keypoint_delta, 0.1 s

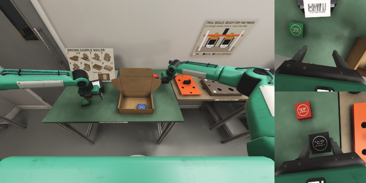R 250 548 624, -5 93 37, 99 0 11, 58. L -294 509 391, -2 99 14, 99 0 14, 83. Base. Head 0 48. Camera 614, 0 75 67, 100 0 0

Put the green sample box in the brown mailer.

R500500500506500501494500500 L448509507498498511499498504 B500500500
